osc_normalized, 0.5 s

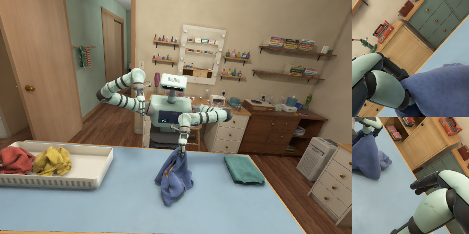R 438 -199 1154, -8 -3 -100, 96 26 -9, 81, tips 13 -10 103, 18 89 104, 3 90 105. L 604 40 978, 23 -2 -97, -97 8 -23, 0, tips 12 -31 105, 18 -42 106, 4 -43 106. Base. Camera 1306 -98 1514, -91 11 -41, 7 99 11

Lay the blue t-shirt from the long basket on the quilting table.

[-0.005, 0.001, 0.001, 0.000, 0.000, 0.000, -1.00, 0.000, 0.000, 0.000, 0.000, 0.000, 0.000, 0.000, 0.000, 0.000, -0.339, -0.002, -0.269, 0.009, 0.085, 0.000, 1.00, 0.000, 0.000, 0.000, 0.000, 0.000, 0.000, 0.000, 0.000, 0.000, 0.000, 0.000, 0.000]
